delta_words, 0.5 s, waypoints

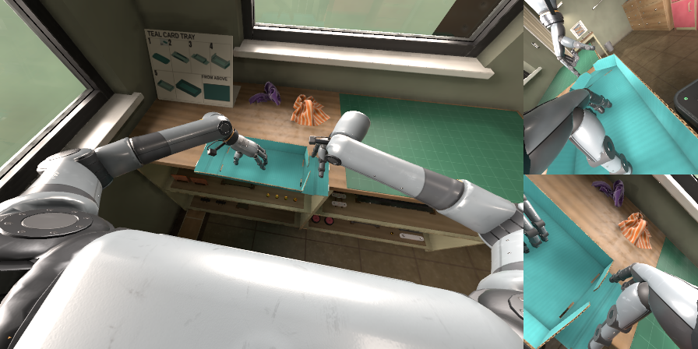R 213 543 362, -3 95 -32, 9 32 94, 71, tips 17 -13 122, 29 105 124, 6 44 75, -13 40 67. L -50 607 404, 3 100 -2, -99 3 13, 96, tips 17 10 122, 29 -106 123, 6 -107 124, -18 -107 121. Base. Head 10 60. Camera 1423, 0 86 50, 100 0 0

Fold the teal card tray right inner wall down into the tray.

R right 19 up 8 near 7 tipaway 9 ccw 15 tipleft 2 close 1t500500500i500499500m500500500r500500500 L left 7 down 21 near 3 tipnear 1 cw 1 tipleft 2 close 10t497497500i500500500m500511502r500500500 B500500500 E499500
